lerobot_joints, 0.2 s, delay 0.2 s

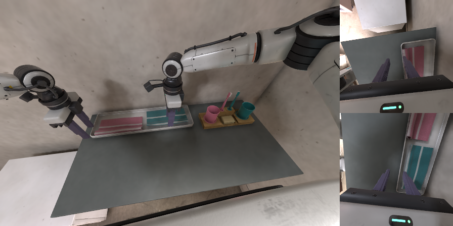R joints 105 22 -115 92 106 -69 -24, 474 -74 123, -1 5 -100, 100 -4 -1, 47. L joints 101 53 -110 97 -85 78 -50, 481 293 117, 0 0 -100, 100 -4 0, 47. Torso joints 378. Base. Head -11 49. Camera 147 -14 544, 65 -12 -75, -18 -98 0
{"right_j1.pos": 105.5, "right_j2.pos": 21.7, "right_j3.pos": -114.7, "right_j4.pos": 92.1, "right_j5.pos": 106.2, "right_j6.pos": -68.5, "right_j7.pos": -23.5, "right_grip.pos": 37, "left_j1.pos": 101.1, "left_j2.pos": 52.8, "left_j3.pos": -109.9, "left_j4.pos": 96.8, "left_j5.pos": -84.6, "left_j6.pos": 78.2, "left_j7.pos": -50.1, "left_grip.pos": 37, "t1.pos": 378.1, "forward.pos": 0.0, "left.pos": 0.0, "turn_left.pos": 0.0, "pan.pos": -10.6, "tilt.pos": 48.7}

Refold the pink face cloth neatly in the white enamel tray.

{"right_j1.pos": 99.4, "right_j2.pos": 1.7, "right_j3.pos": -112.5, "right_j4.pos": 70.7, "right_j5.pos": 107.5, "right_j6.pos": -71.5, "right_j7.pos": -23.3, "right_grip.pos": 37, "left_j1.pos": 98.3, "left_j2.pos": 48.9, "left_j3.pos": -109.8, "left_j4.pos": 90.0, "left_j5.pos": -84.5, "left_j6.pos": 76.2, "left_j7.pos": -52.9, "left_grip.pos": 37, "t1.pos": 378.6, "forward.pos": -0.1, "left.pos": -0.1, "turn_left.pos": 0.0, "pan.pos": -10.5, "tilt.pos": 48.7}
